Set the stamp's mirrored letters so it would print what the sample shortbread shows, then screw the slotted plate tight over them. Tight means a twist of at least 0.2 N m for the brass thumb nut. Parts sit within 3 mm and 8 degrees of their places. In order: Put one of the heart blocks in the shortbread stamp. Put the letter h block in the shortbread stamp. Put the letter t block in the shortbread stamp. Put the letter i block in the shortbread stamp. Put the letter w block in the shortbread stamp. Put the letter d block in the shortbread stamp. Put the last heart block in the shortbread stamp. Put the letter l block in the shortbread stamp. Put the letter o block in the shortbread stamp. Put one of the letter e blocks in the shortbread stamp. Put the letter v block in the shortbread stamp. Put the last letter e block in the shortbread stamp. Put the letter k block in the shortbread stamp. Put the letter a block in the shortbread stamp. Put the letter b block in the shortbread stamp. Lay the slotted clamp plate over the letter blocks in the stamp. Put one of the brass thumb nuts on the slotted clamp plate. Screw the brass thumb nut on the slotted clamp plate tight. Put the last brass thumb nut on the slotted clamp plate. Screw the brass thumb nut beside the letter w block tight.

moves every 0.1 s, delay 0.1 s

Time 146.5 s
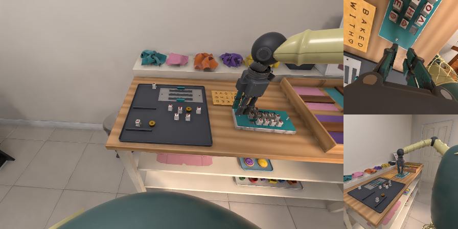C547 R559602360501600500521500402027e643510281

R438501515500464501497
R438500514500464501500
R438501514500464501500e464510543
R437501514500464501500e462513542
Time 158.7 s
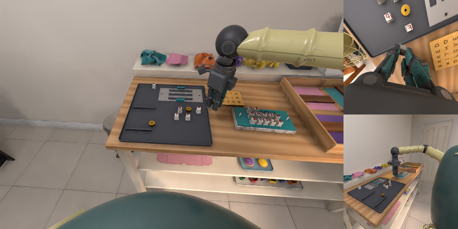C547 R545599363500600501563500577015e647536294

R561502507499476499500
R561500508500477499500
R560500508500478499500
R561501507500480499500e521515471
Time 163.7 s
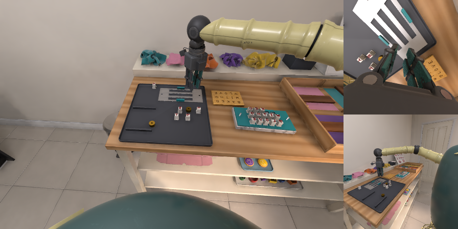C547 R515602401500600499593500536024e608535326

R441499523501525500500
R440499523501525500500
R440501523501523500500
R443506522501518500500
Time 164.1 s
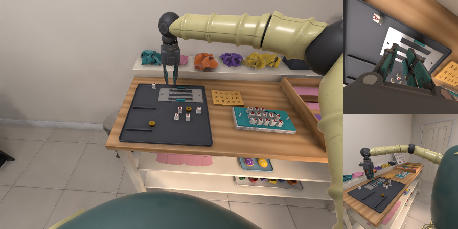C547 R489602412501600499600499500024e581534336

R448512520501512501500
R464518514501507501500
R482519507
R495511503
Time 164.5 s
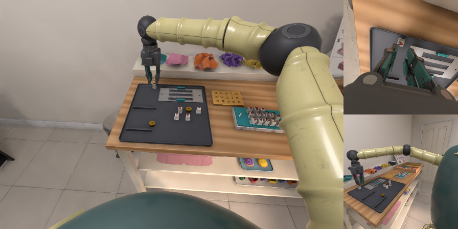C547 R473610418500600499599500488024e564539340

R499503501
R500500500
hold
R501500500
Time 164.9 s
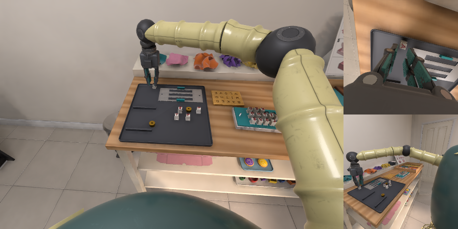C547 R472610418500600500599500488024e564540341

R501500500
R501500500
R501500500
R501500499
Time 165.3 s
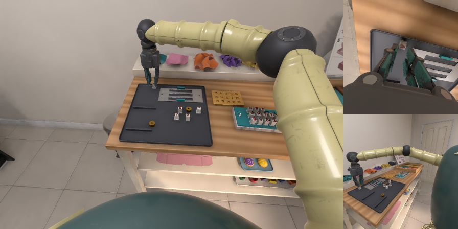C547 R473610418500600500599500488024e564540341

hold
hold
hold
R500507503500499500500
R500514505500498500500
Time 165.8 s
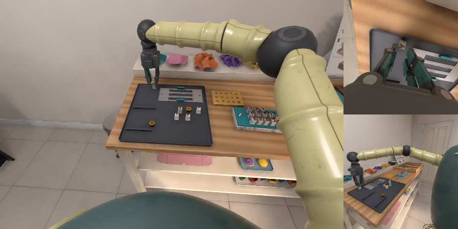C547 R473610418500600500599500488024e564540341

R499517504
R500514502
R500507500
R500502499500500500486
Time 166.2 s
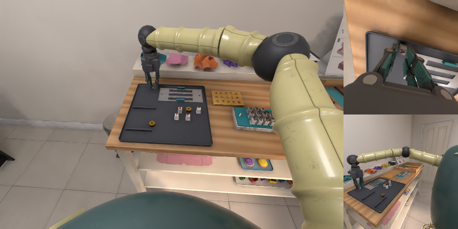C547 R473617419500600500599500490024e564544342

R500500500
hold
hold
R500498499
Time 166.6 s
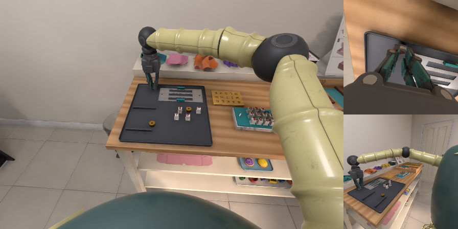C547 R473617419500600500599500490015e564544342

R500490499500500500494
R502479499
R510465497501499500500e511485495
R520458493500497500500
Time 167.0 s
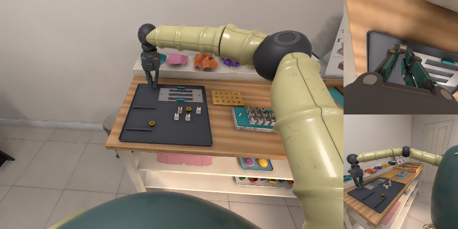C547 R474611419500600500599500490015e566539340

R537468486500493500500
R550485481500489500500
R557496479499484500500
R557499479498480500500
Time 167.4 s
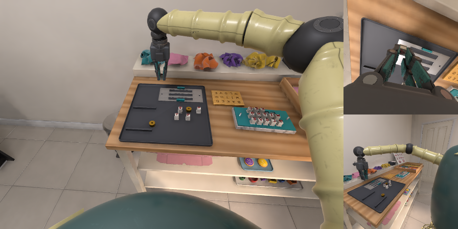C547 R491600412500600502600500503015e587533334

R558500478498478499500
R559500477499477499500
R560501477499477500500
R560501478499477500500
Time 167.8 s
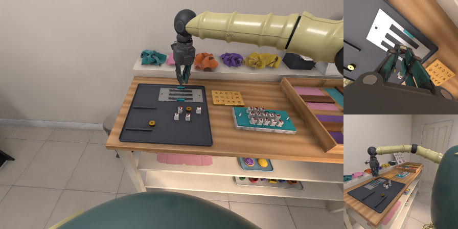C547 R516599403500600501594500535015e611534324

R559501478499476500500e551510471
R557501477499476499500e549512469
R558501477499476499500
R558500477499476499500
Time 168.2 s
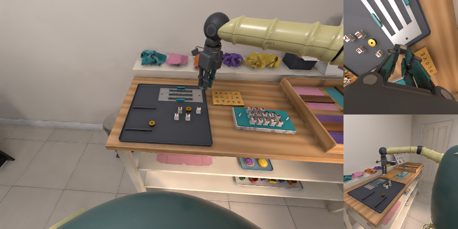C547 R541600393500600501575500566015e633538309

R558500477499477500500
R559501478499477500500
R559501478499476499500e537511460
R558501478499477499500e535513459
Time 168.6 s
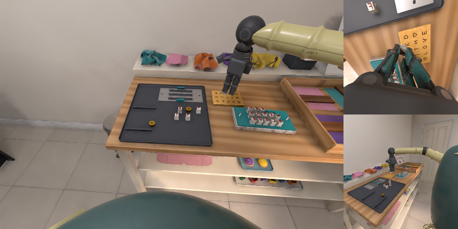C547 R567599383499600501548500588015e650542292

R557501478499479500500e532512458
R557502478499481500500e529511458
R558504478500485499500e527511457
R555508480500489499500e523512460
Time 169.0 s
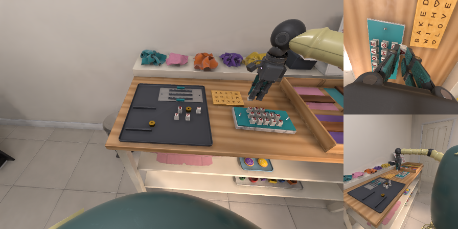C547 R592600373499600500520500598015e664547273

R539517486
R521524492499498500500
R507522497
R501516499500500499500
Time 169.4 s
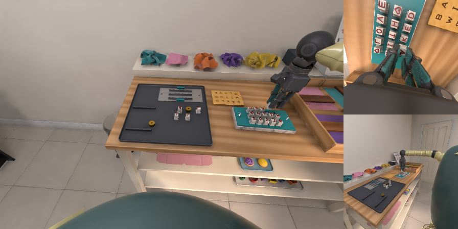C547 R607608368499600500512500599015e668552264

hold
R499502500
hold
hold
hold
